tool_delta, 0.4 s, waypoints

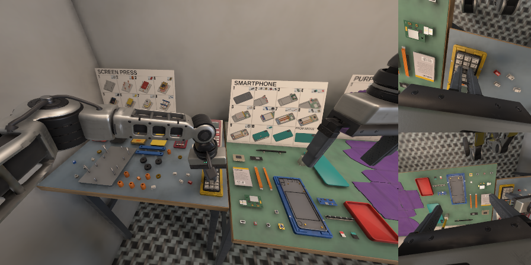R 269 191 171, 0 100 0, -100 0 -3, 110. L 43 404 276, 17 98 -2, -98 17 11, 12. Base. Camera 441, 0 60 80, 100 0 0

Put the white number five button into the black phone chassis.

R500500500 L499503500500500500496 B500500500
